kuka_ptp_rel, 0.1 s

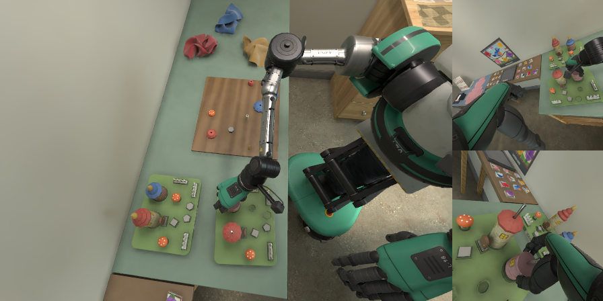R joints 104 32 -102 93 57 -62 67, 618 -68 93, 0 -1 -100, 100 8 0, 45, tips 15 15 124, 24 75 126, 6 75 126, -10 42 56, -22 42 51. L joints 100 47 -45 123 75 -115 62, 439 153 361, 0 0 -100, -100 0 0, 96, tips 15 12 123, 21 -106 124, 4 -106 125, -13 -107 122, -28 -104 102. Torso joints 187. Base. Camera 655 30 797, -12 -37 -92, -92 39 -3

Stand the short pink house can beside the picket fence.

R: PTP_REL {A1 -0.30, A2 -0.13, A3 -0.18, A4 0.00, A5 -0.70, A6 -0.02, A7 0.53}
R: GRIP(30.0)
